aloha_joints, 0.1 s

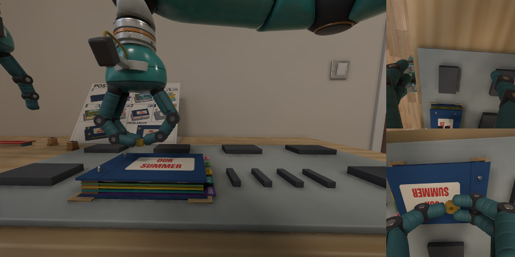R joints 125 27 -73 95 99 -92 5, 407 92 67, 0 -1 -100, 0 100 -1, 8, tips 0 -15 128, 12 10 130, -12 10 130. L joints 111 103 -65 116 111 -99 -138, 416 361 143, -1 0 -100, 100 1 -1, 124, tips 0 71 146, 12 -70 147, -12 -70 146. Torso joints 380. Base. Head 1 6. Camera 187 2 117, 99 2 -10, 2 -100 0
[1.945, 1.806, -1.139, 2.016, 1.940, -1.728, -2.415, 0.98, 0.000, 0.071, 0.146, 0.012, -0.070, 0.147, -0.012, -0.070, 0.146, 2.174, 0.476, -1.281, 1.661, 1.735, -1.607, 0.092, 0.06, 0.000, -0.015, 0.128, 0.012, 0.010, 0.130, -0.012, 0.010, 0.130, 0.380, 0.000, 0.000, 0.000, 0.021, 0.101]

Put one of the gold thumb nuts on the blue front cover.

[1.945, 1.806, -1.139, 2.016, 1.940, -1.727, -2.416, 0.98, 0.000, 0.072, 0.146, 0.012, -0.070, 0.146, -0.012, -0.070, 0.146, 2.195, 0.353, -1.271, 1.567, 1.720, -1.608, -0.016, 0.00, 0.000, -0.011, 0.127, 0.012, 0.006, 0.128, -0.012, 0.007, 0.128, 0.380, 0.000, 0.000, 0.000, 0.023, 0.101]
